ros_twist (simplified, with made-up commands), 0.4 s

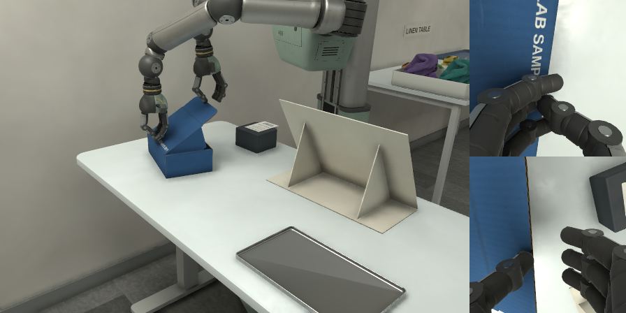R 398 -44 971, -14 -1 -99, -98 -12 14, 26, tips 0 -23 145, 23 21 147, 0 21 147, -23 21 147. L 602 -16 861, -1 0 -100, 99 12 -1, 0, tips 0 -1 142, 23 4 143, 0 -11 149, -23 2 143. Base. Camera 822 1363 1361, -32 -87 -38, -94 34 2

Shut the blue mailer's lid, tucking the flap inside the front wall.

right_twist: {linear: {x: 0.000, y: 0.000, z: 0.000}, angular: {x: 0.00, y: 0.00, z: 0.00}}
right_gripper: {position: 0.026}
right_thumb: {thumb_x: 0.000, thumb_y: -0.002, thumb_z: 0.003}
right_index: {index_x: 0.000, index_y: 0.000, index_z: 0.000}
right_middle: {middle_x: 0.000, middle_y: 0.000, middle_z: 0.000}
right_ring: {ring_x: 0.000, ring_y: 0.000, ring_z: 0.000}
left_twist: {linear: {x: 0.013, y: -0.017, z: 0.001}, angular: {x: 0.01, y: -0.02, z: -0.09}}
left_gripper: {position: 0.000}
left_thumb: {thumb_x: 0.000, thumb_y: 0.000, thumb_z: 0.000}
left_index: {index_x: 0.000, index_y: 0.000, index_z: 0.000}
left_middle: {middle_x: 0.000, middle_y: 0.000, middle_z: 0.000}
left_ring: {ring_x: 0.000, ring_y: 0.000, ring_z: 0.000}
cmd_vel: {linear: {x: 0.000, y: 0.000}, angular: {z: 0.000}}
